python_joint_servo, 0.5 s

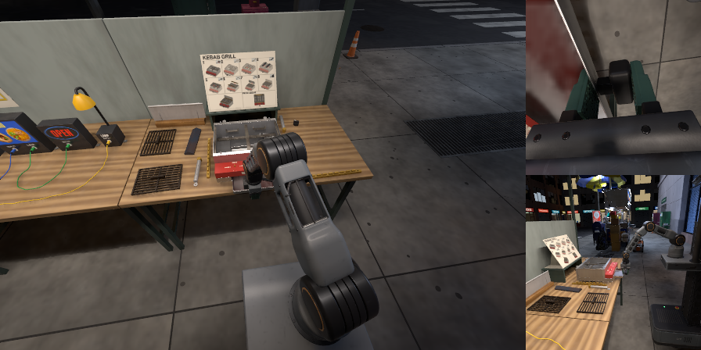R joints -14 58 88 0 34 -76, 550 119 32, 1 0 -100, -100 0 -1, 38. Torso joints 579. Base. Head -8 50. Camera 16 156 802, 64 -9 -77, -14 -99 0
arm.servo_j([-0.238, 1.011, 1.534, -0.003, 0.590, -1.335])
arm.gripper.move(0.038)
torso.move(0.579)
base.move(0.000, 0.000, 0.000)
head.move(-0.142, 0.873)

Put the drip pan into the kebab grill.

arm.servo_j([-0.232, 1.032, 1.484, -0.009, 0.607, -1.339])
arm.gripper.move(0.000)
